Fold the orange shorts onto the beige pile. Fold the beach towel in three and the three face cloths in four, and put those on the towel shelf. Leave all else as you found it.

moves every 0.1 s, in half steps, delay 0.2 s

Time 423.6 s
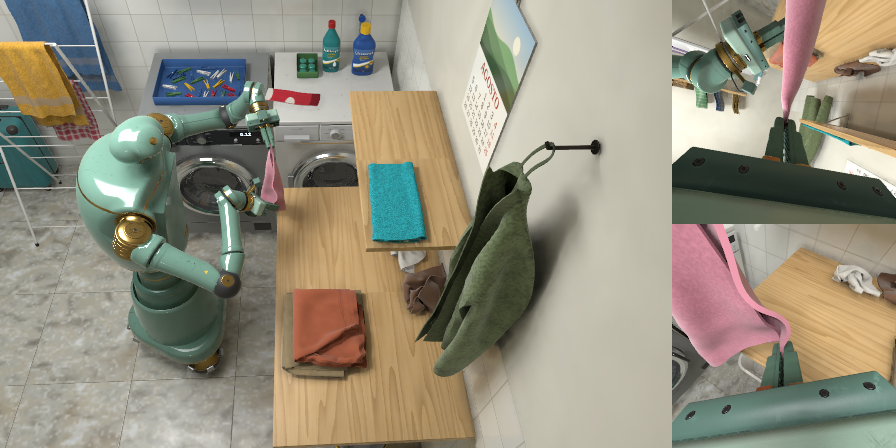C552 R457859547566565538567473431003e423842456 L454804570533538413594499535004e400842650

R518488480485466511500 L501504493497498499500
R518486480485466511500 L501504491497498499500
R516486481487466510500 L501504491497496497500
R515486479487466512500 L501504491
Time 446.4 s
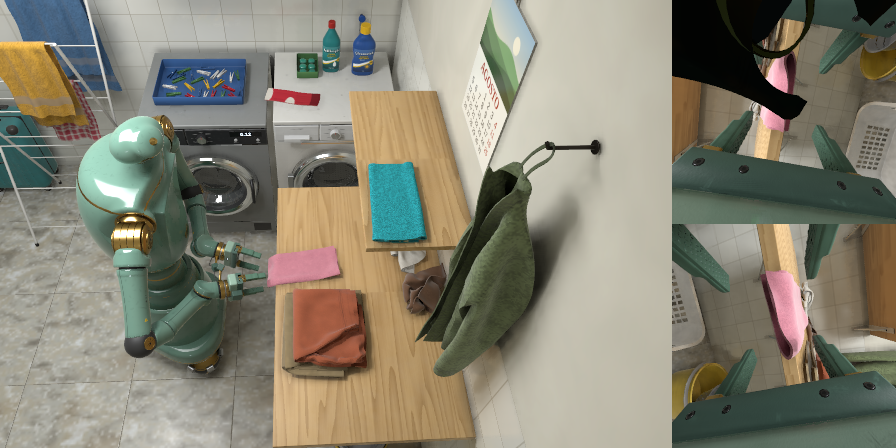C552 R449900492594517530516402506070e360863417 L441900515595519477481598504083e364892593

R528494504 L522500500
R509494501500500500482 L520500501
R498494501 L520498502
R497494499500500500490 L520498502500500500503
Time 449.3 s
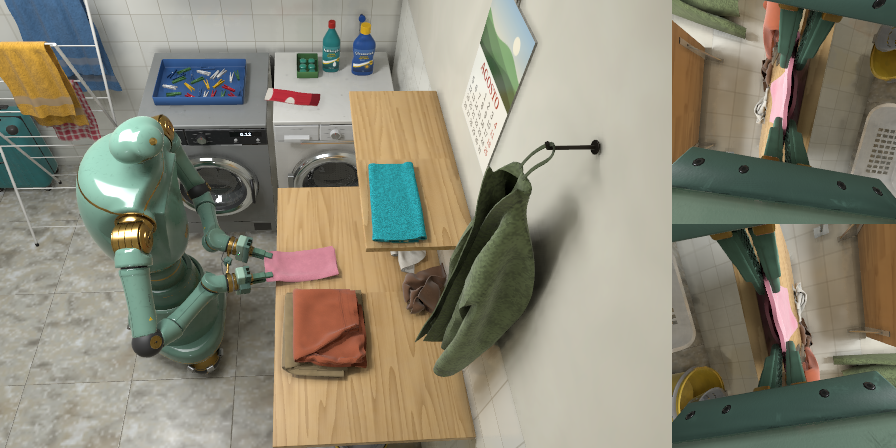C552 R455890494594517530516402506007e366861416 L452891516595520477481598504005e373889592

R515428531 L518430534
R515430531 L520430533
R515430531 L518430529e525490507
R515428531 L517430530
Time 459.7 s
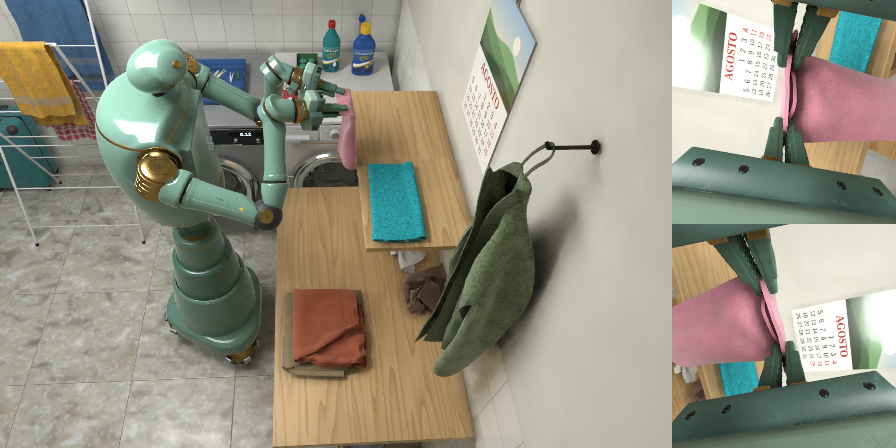C552 R516744546593521530520402506007e457780477 L513746568595522476478598504005e445798605

R550498505 L551502507
R550498505 L549502508
R547498504499498498500 L546500507
R543498504 L546500507
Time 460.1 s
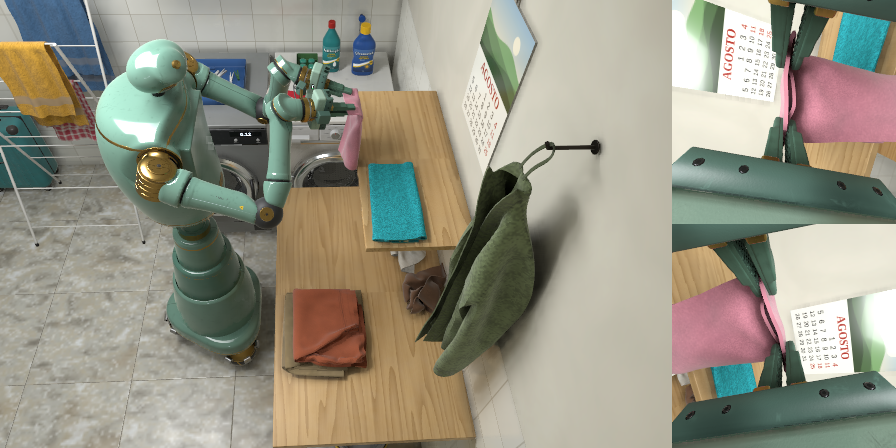C552 R523744547593521530521402506007e458778478 L520746569594522476478597504005e446796608

R541502505 L544502506500498500500
R541504505500500500500 L539504506
R538506504 L536506503500500500500
R536506503 L535506501
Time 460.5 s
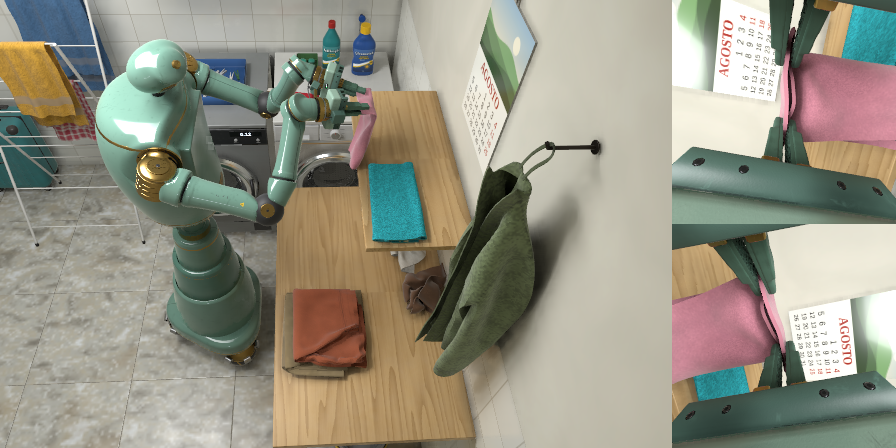C552 R533744548593521530520402507007e459776479 L530747570595523476478597504005e448792611

R535506501500500500500 L534506499499500503500
R537508500501500502500 L532508500
R534520499 L533520502
R533536502 L534536503
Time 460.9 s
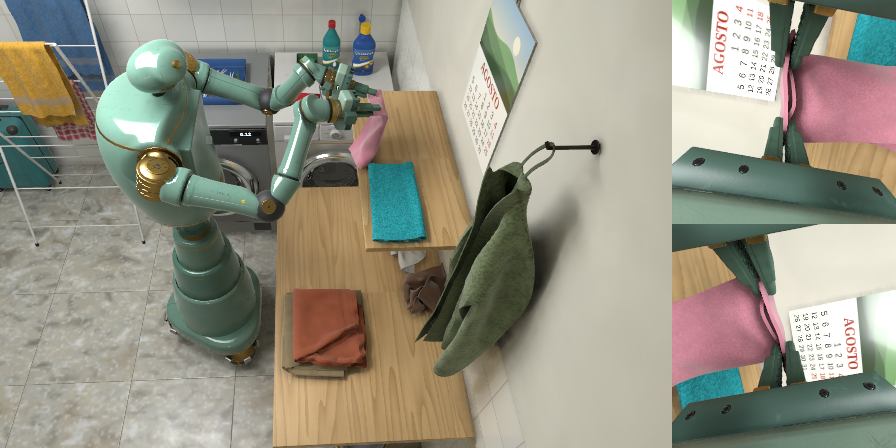C552 R541746549593522530521402507007e459774481 L538748571594524477477597504005e450789611

R531544502501500502500 L531542502501500502500
R531544502 L530544500
R530542500 L530542499
R530542499498500501500 L528542499
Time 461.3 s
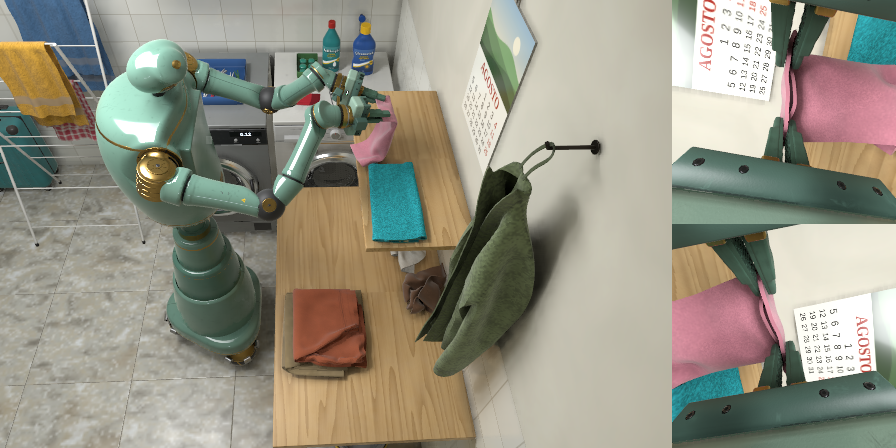C552 R549752549593523530522403506007e459775482 L545755571594524477476597504005e450789613

R525538498499500503500 L524536501499500503500
R522536500 L520534502
R520534501 L520532502
R520532501 L520534502501500502500
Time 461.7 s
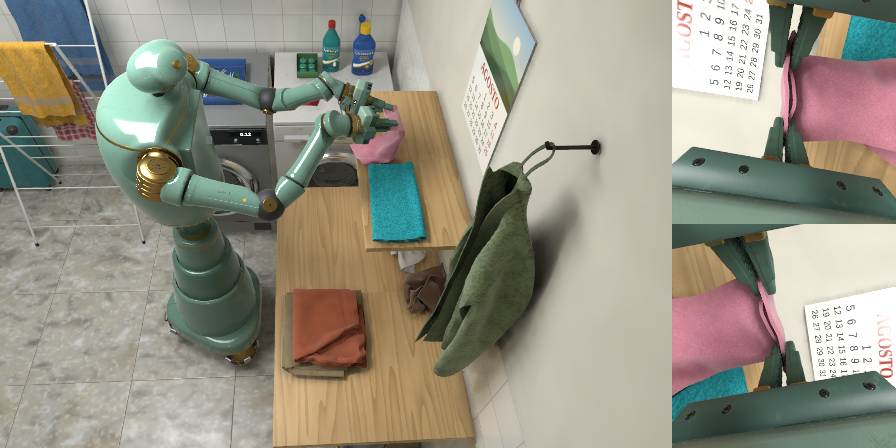C552 R556762549592524530524403507007e459777484 L552764571594526477474597503005e449790613

R520532502501500502500 L520532502
R520530501 L518528501
R513518499 L512518502
hold
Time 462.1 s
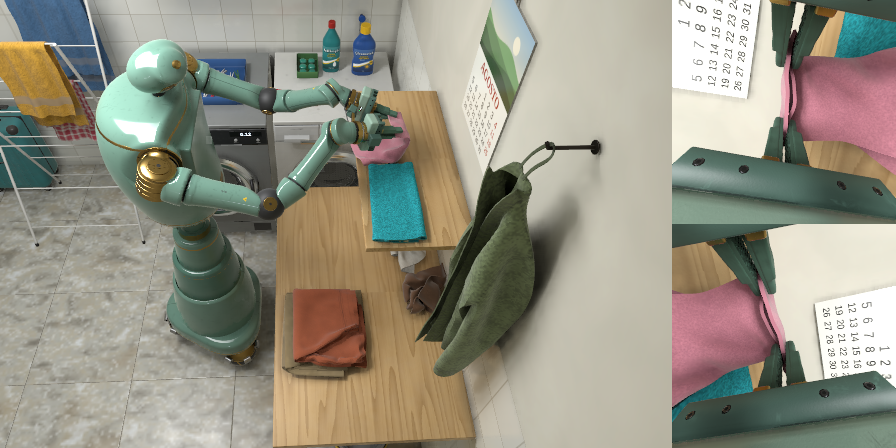C552 R560769550592525530524403506007e459778485 L557771572594527477474596504005e449790613

hold
hold
hold
hold
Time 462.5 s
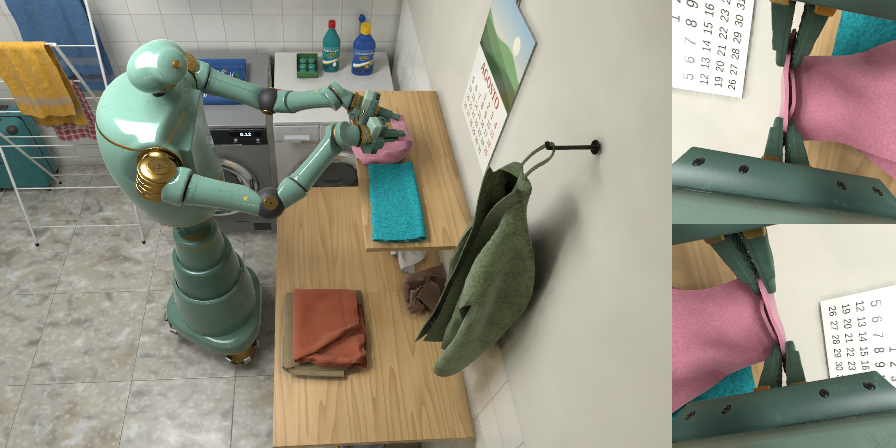C552 R562771550592525530524403506007e459778486 L558773572594526477474596504005e449790613

L500498500
L500498500501500502500
hold
hold
R498500501
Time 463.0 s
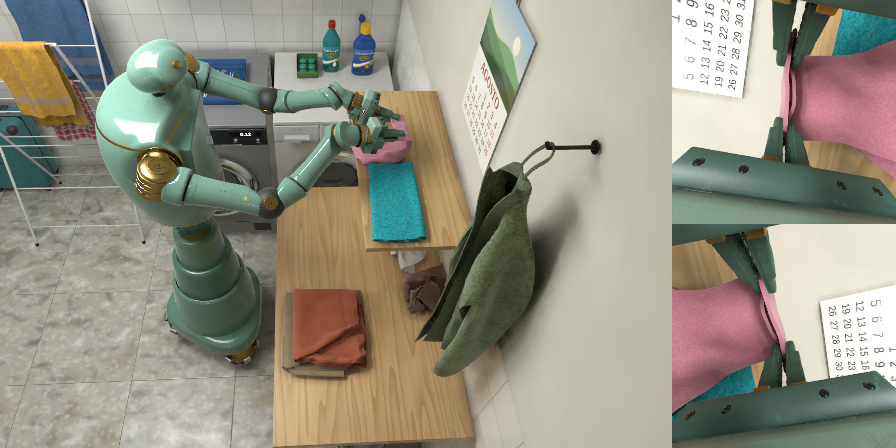C552 R562771550592525530524403506007e459778486 L558773572593527477473596504005e449789613

R498496501 L500496500
R501482502 L503480501
R503464503 L504464500
R505456502 L505456502
R507456501 L507454501
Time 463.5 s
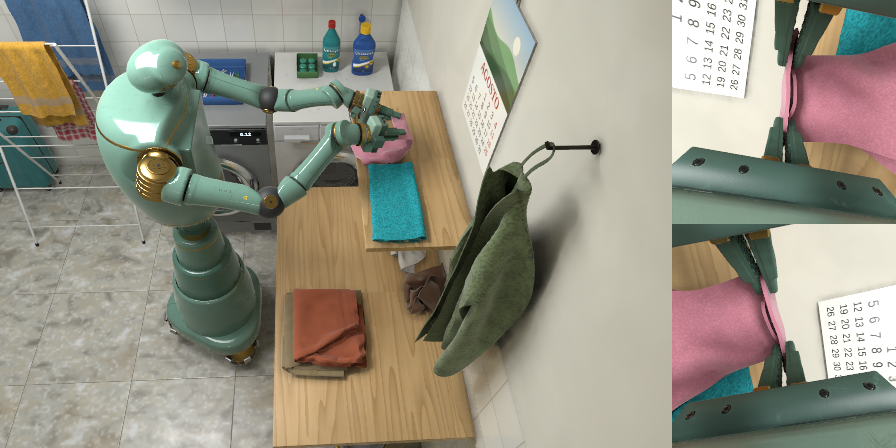C552 R562769550592525530524403506007e459778487 L559771572593527477473596504005e450788612

R509456501 L508454503
R509460501 L510456503
R516470502 L516470502
R524482501 L523484503
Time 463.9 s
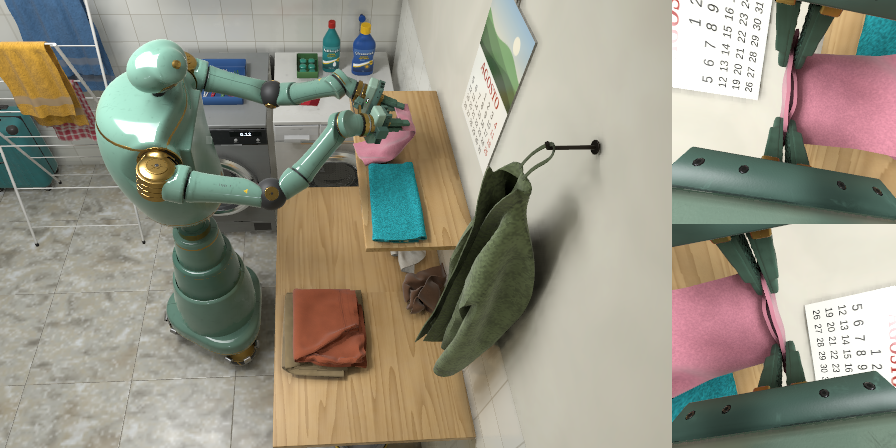C552 R564759550592525530524403506007e461770489 L561760573593527477473596504005e453779611

R529492501 L528494504
R528494504 L528494504
R527492502 L527494502
R524496501 L525494503
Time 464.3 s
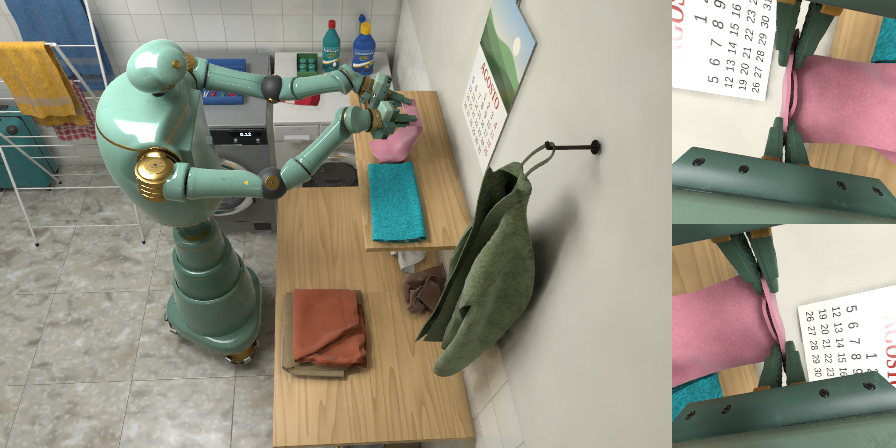C552 R569757551592525530525403506007e461765493 L566758573593527477473596504005e454774610

R511512500 L511512500
R496530500 L497532499
R490540497 L489542500
R490538497 L487538499
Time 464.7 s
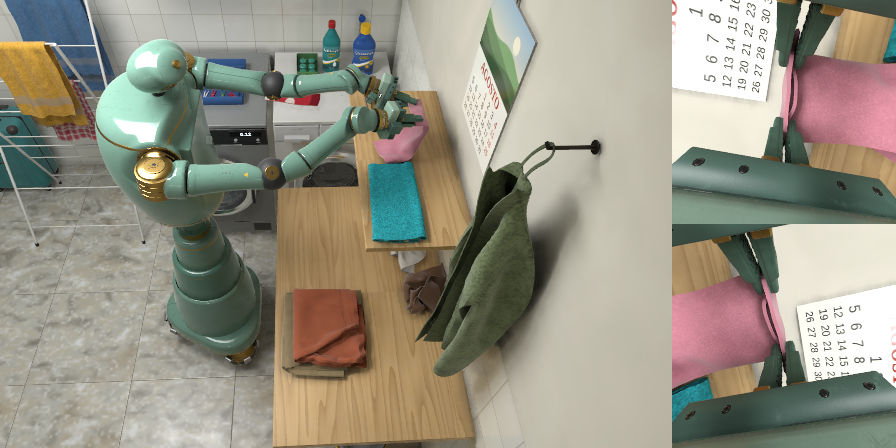C552 R573758551592525530525403506007e461761499 L570760574593527477473596504005e455769607

R494524500 L491524499
hold
hold
hold
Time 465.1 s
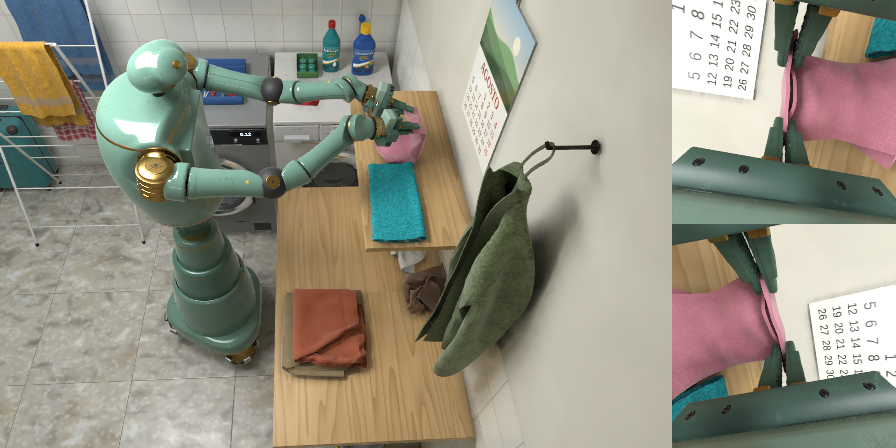C552 R572764551592525530524403506007e461767496 L569766573593527477473596504005e454776609

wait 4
R497474499499500498500 L497474499498500496500
R497450499500500494500 L499448498500500494500
R496438500501500491500 L498438501501500493500
R496438500501500491500 L496440500501500493500
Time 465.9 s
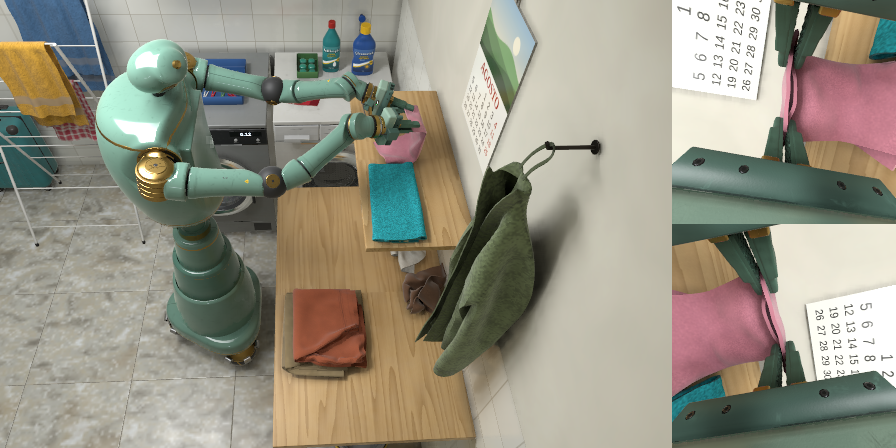C552 R572761551592524530523403507007e461766496 L569763573594525476475597503005e454775609

R496438500500500494500 L496440500501500491500
R498440501500500494500 L497442499501500491500
R496446500501500491500 L498448501501500491500
R494452500501500491500 L498452501501500491500
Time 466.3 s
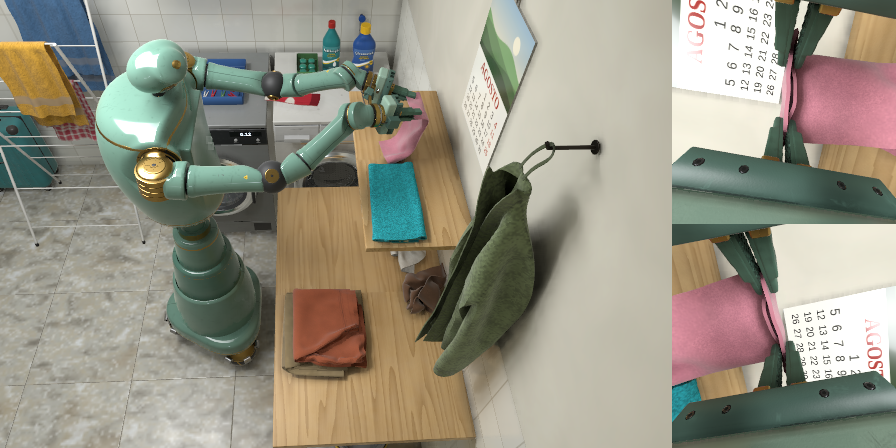C552 R572748551593519530518402507007e461761496 L569750573595520477480598504005e455770609

R495456498501500491500 L497456499501500491500
R497456499501500491500 L496456500501500491500
R497456499501500491500 L494456500501500491500
R496458502501500491500 L494458502501500491500
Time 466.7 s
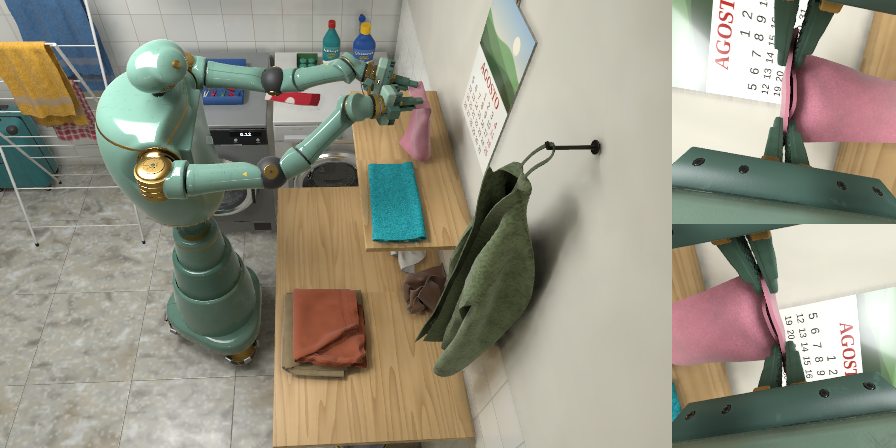C552 R571738551594513530512401506007e461757496 L569740573596515477486599504005e456765608

R496474502 L496472502500500494500
hold
R497498499 L498498501
hold
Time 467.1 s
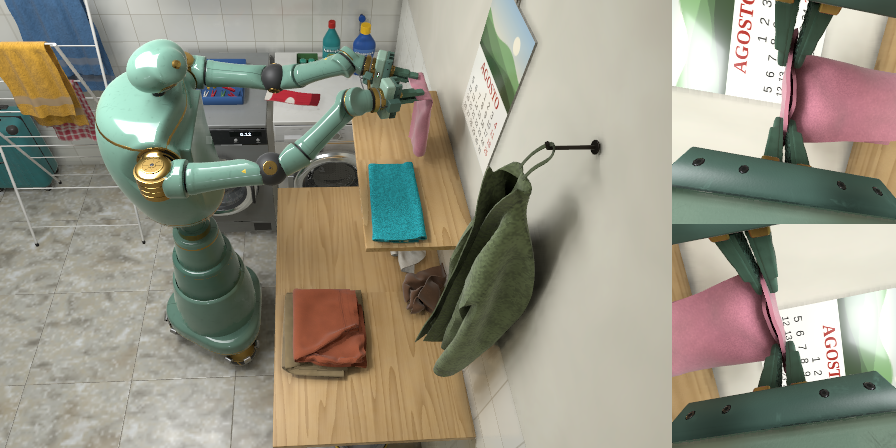C552 R571732551595509531507400506007e461754497 L568734574597511477490599505005e456762608

hold
hold
hold
hold
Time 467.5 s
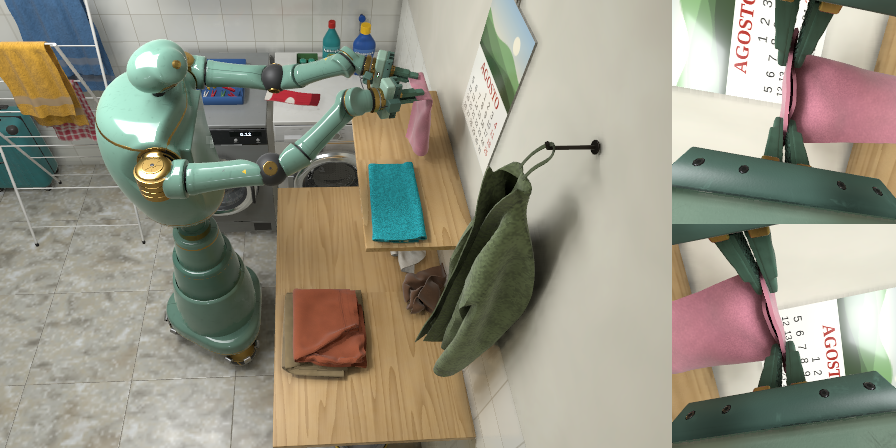C552 R571732551595509531507400506007e461754497 L568734574597511477490599504005e456762608

hold
hold
hold
hold
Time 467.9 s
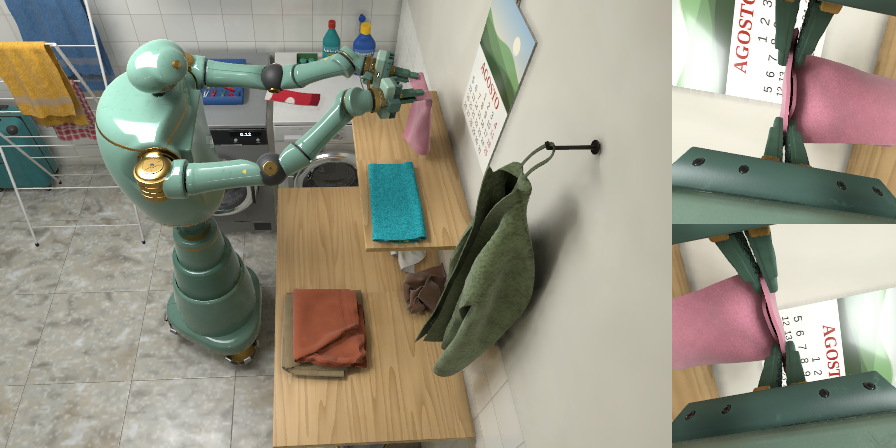C552 R571732551595509531508400506007e461754497 L568734574597511477490599504005e456762608

hold
hold
hold
hold
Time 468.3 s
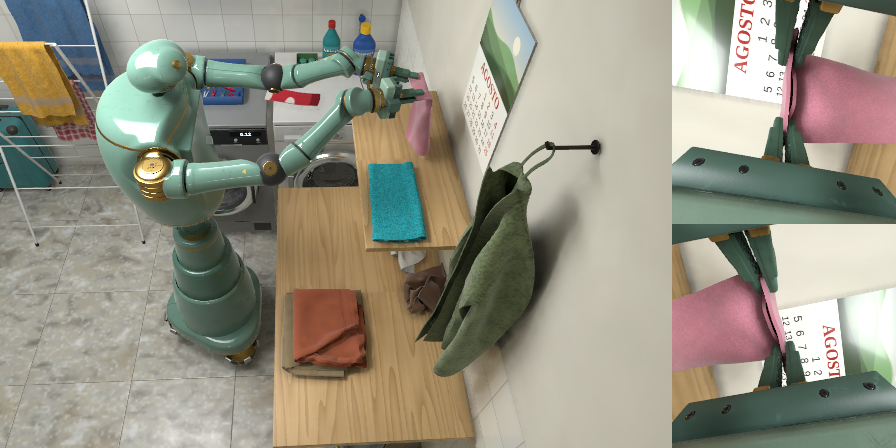C552 R571732551595509531508400506007e461754497 L568734574597511477490599504005e456762608

hold
hold
hold
hold
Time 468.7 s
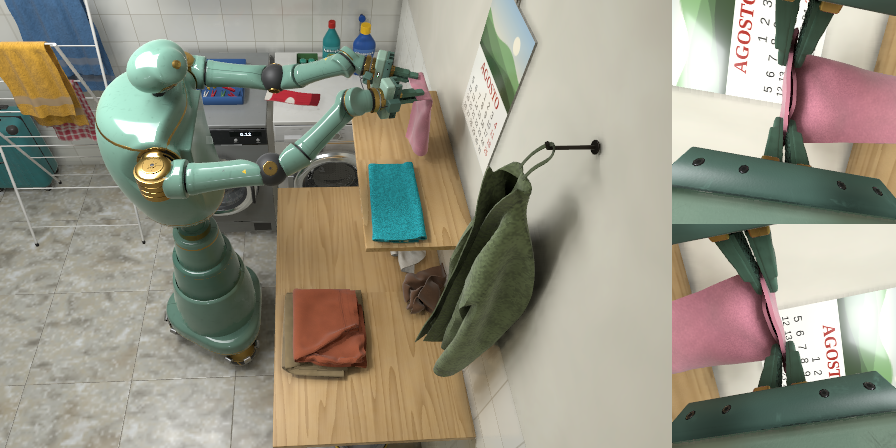C552 R571732551595509531508400506007e461754497 L568734574597511477490599504005e456762608

hold
hold
hold
hold
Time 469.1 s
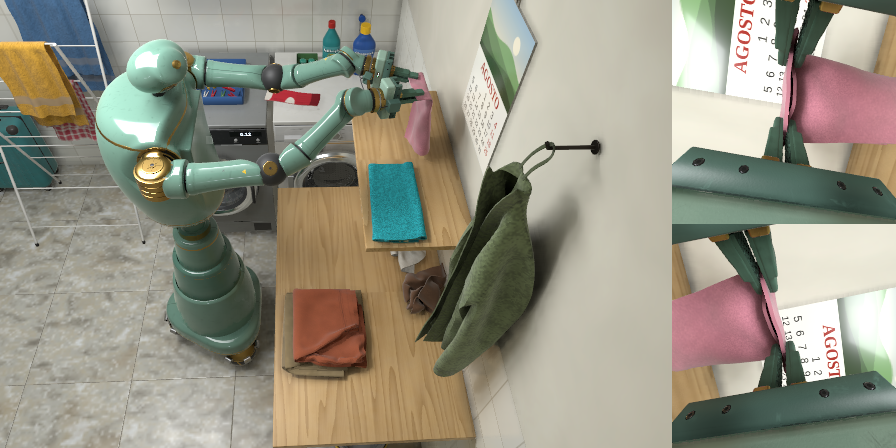C552 R571732551595509531508400506007e461754497 L568734574597511477490599504005e456762608

R488506498 L488506498
R480514498 L478514498500500500500
R475516497499500503500 L473518498
R475516497 L474516500500500500500
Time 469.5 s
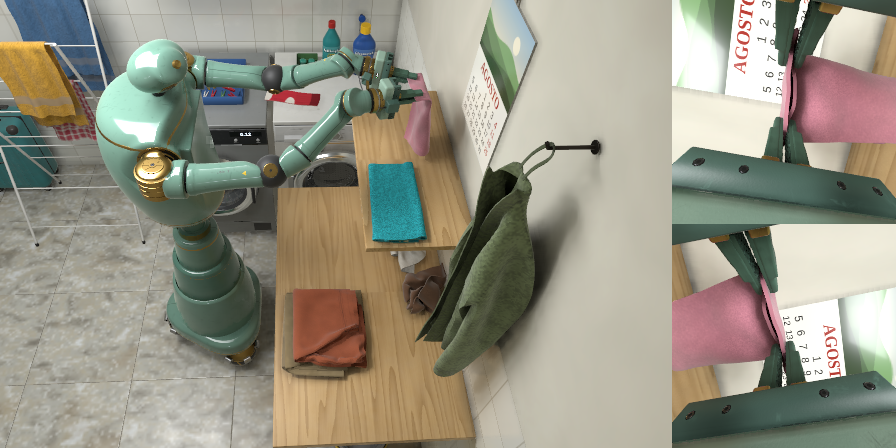C552 R569733551595509531508400506007e461755496 L567735573597511477490599504005e456763609

R474516500 L474518500501500502500
R473518498 L474518500
R469516498501500502500e498522475 L470516500
R464516497 L464516497501500502500
